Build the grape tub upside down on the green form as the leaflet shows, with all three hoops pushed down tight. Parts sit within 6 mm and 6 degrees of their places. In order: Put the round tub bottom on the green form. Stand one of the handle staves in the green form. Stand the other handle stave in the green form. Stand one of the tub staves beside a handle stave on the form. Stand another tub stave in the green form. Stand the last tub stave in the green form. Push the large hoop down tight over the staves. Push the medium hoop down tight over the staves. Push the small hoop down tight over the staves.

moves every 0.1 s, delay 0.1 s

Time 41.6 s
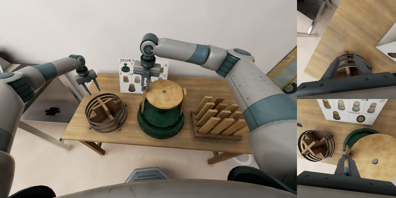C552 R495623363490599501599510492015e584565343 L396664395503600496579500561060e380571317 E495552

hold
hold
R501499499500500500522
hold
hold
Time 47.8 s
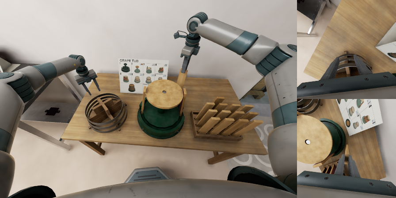C552 R554613397503600503560495580014e611556333 L396664395503600496579500561060e380571317 E495552

R413499524503542505500
R411499512502542505500e424501521
R411498497501542505500
R412498484500542505500
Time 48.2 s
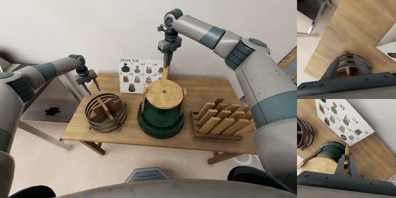C552 R527613407501600505589497545014e587556342 L396664395503600496579500561060e380571317 E495552

R418498468499542506500
R425499456498541506500
R438500450498538505500e471509502
R451500448497535504500
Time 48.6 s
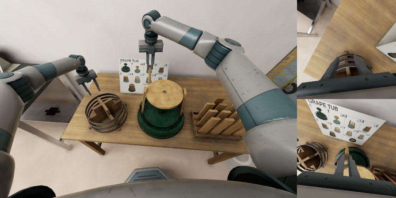C552 R501613400498600505600502500014e570558345 L397664395503600496579500561060e380571317 E495552

R473503451497530503500
R493506455497525503500
R508507465498519502500
R514506474498513501500
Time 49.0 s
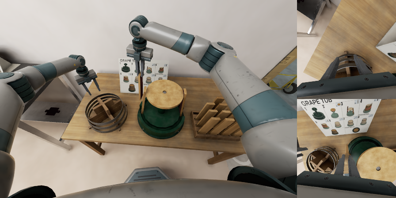C552 R488614384496600504594505466014e568561346 L397664395504600496579500561060e381572317 E495552

R512504484499508500500
R507501491499504500500
hold
hold
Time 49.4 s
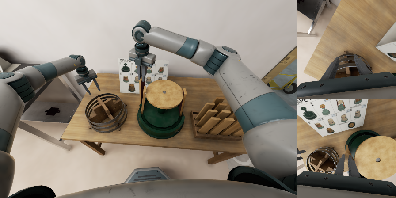C552 R491616378495600503589505455014e572564345 L396664395503600496579500561060e380572317 E495552

hold
hold
hold
hold
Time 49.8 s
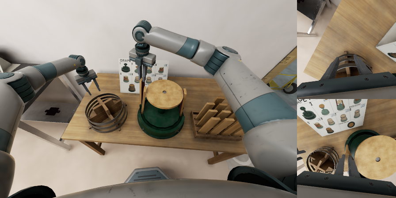C552 R491616378495600503589505454014e573564345 L397664395503600496579500561060e380572317 E495552

R502499499
R503499499
hold
hold
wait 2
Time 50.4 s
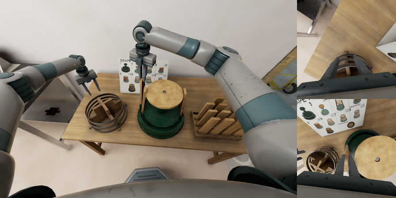C552 R492616378495600503589505454014e573564345 L396664395503600496579500561060e380572317 E495552

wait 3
R506500497500500501500
R511502496
R514505494
R513507494500500501500
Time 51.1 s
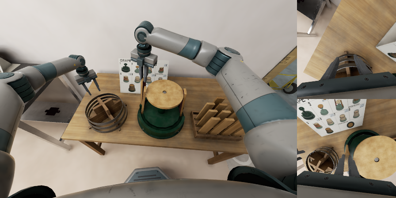C552 R494617377495600503589506454014e575565344 L397664395504600496579500561060e380572317 E495552

R511510494501500502500
R509512495
R508512495501500502500
R507511494501500502500
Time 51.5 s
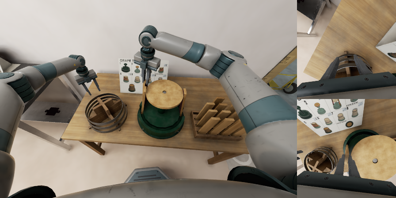C552 R497620376493600504589508455014e579567343 L396664395503600496579500561060e380572317 E495552

R506508494501500502500
R505505494501500502500
hold
hold
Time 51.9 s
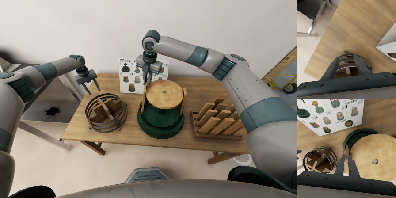C552 R498623375491600505589510455014e583570342 L396664395503600496579500561060e380572317 E495552

R502500498500500501500
hold
hold
hold
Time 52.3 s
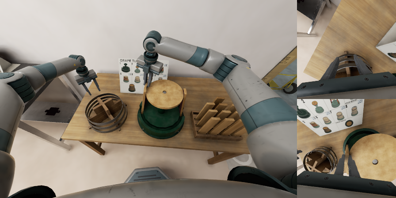C552 R499624374490599505588511454014e584571342 L397664395503600496579500561060e380572317 E495552

R501499499500500500522
hold
hold
hold
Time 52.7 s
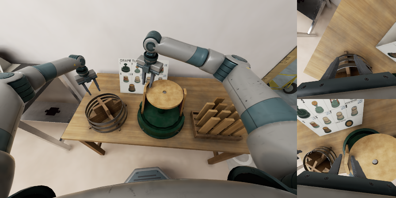C552 R499624374490599505588511454036e584571342 L396664395503600496579500561060e380572317 E495552

R501497498
R502487498
R506476498500499500500
R515473497501494500500e511484500
R528478494501487499500e521485497
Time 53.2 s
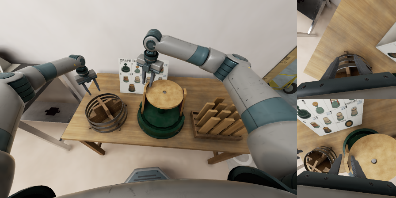C552 R499621374490599505588511455036e584569342 L396664395503600496579500561060e380572317 E495552

R547487491501478498500e539491490
R565494489502469497500e553495483
R579497488502462496500e564495476
R586498487502458496500e569493470
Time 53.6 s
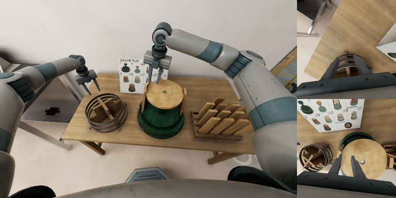C552 R511615372491600505596510474036e596565339 L397664395504600496579500561060e380572317 E495552

R589499486502456496500
R591499486501456496500
R591501485501455496500
R591503486501455496500
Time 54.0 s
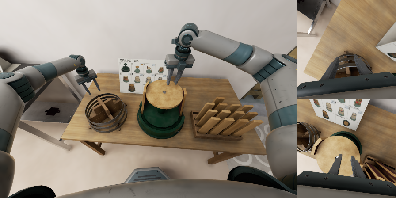C552 R538615368493600504598506520036e618563328 L396664395503600496579500561060e380572317 E495552

R590506486501455496500
R590510486501456496500
R590513486500456496500
R589516486500456496500e543496447
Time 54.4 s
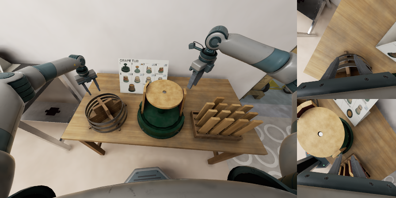C552 R567617364495600502577502564036e637563312 L396664396503600496579500561060e380572317 E495552

R587517487500456496500e537493450
R583517488500458497500
R574518489500463497500
R562520490500469498500
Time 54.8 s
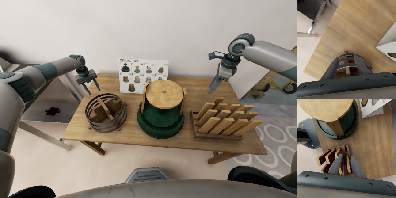C552 R595623361498600501538500592036e651561295 L396664396503600496579500561060e380572317 E495552

R544527492500478498500
R528532495500486498500
R514531497
R505526498
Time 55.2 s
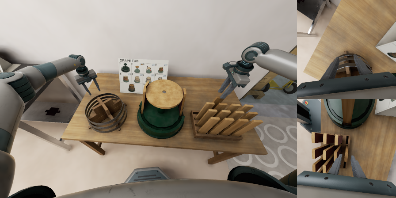C552 R611631358499600500511500599036e656561285 L396664396503600496579500561060e380572318 E495552

R501516499
R500508499501499500500
hold
hold
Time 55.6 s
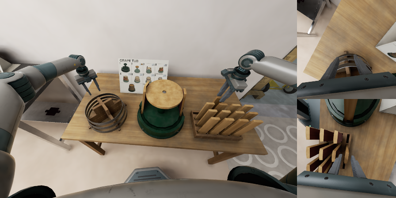C552 R613638358500600500508500600036e656563284 L396664396503600496579500561060e380572317 E495552

hold
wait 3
R498498499
R497498499
hold
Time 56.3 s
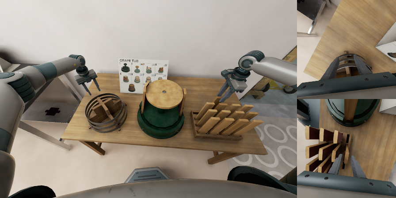C552 R613638358500600501508499600036e656563284 L396664396503600496579500561060e380572317 E495552

hold
hold
hold
R499499499500500500464
hold
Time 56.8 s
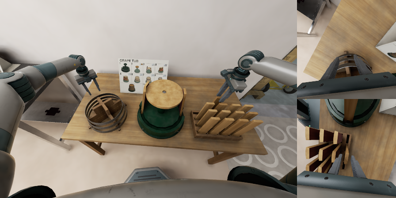C552 R612638358500600501508499600036e656563284 L396664396503600496579500561060e380572317 E495552

hold
hold
R500492499
R500478498
R499463498
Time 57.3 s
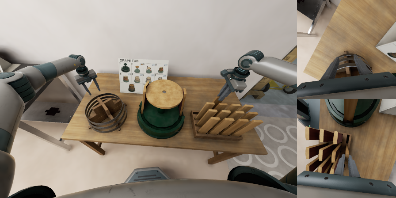C552 R612638358500600500508500600014e656563284 L396664396503600496579500561060e380572317 E495552

R497453498
R489454500
R474463502
R455474506e482497534
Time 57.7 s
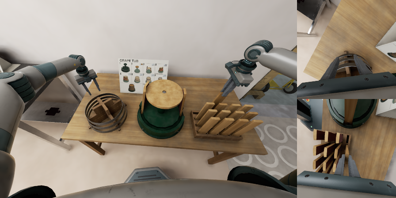C552 R612625358500600501508499600014e656560285 L396664396503600496579500561060e380572317 E495552

R438482510e475500544
R429485517500505500500e466502554
R427485527501514499500e457504561
R430486540502525499500e449502565
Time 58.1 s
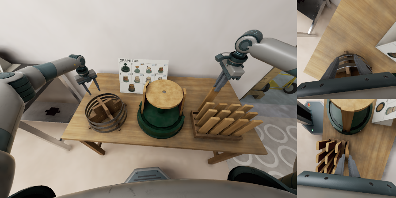C552 R595619361500600500509500600014e650559296 L396664396503600496579500561060e380572317 E495552

R433487554503537498500
R436488563504545498500
R435489567504550499500
R434491566505551500500
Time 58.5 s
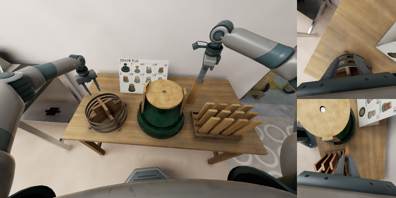C552 R574615377503600501542498591014e633560317 L396664396503600496579500561060e380572317 E495552

R432493562505552502500
R429495555505553503500
R425497546505553504500e422497537
R421498536504553505500
